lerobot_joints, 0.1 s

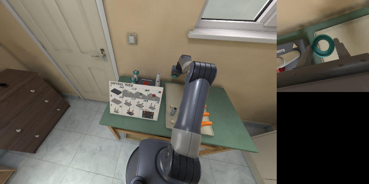R joints 6 58 48 2 52 -6, 752 -67 192, 38 -1 -92, -2 -100 1, 56. Torso joints 508. Base. Head 10 51. Camera 17 166 769, 63 11 -77, 17 -99 0
{"j1.pos": 6.0, "j2.pos": 58.3, "j3.pos": 47.6, "j4.pos": 1.9, "j5.pos": 51.8, "j6.pos": -5.6, "grip.pos": 51, "t1.pos": 508.5, "forward.pos": 0.0, "left.pos": 0.0, "turn_left.pos": 0.0, "pan.pos": 9.7, "tilt.pos": 50.6}

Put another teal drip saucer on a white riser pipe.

{"j1.pos": 1.8, "j2.pos": 55.7, "j3.pos": 48.4, "j4.pos": 0.9, "j5.pos": 53.7, "j6.pos": -1.6, "grip.pos": 43, "t1.pos": 508.5, "forward.pos": 0.0, "left.pos": 0.1, "turn_left.pos": 0.0, "pan.pos": 9.6, "tilt.pos": 50.6}
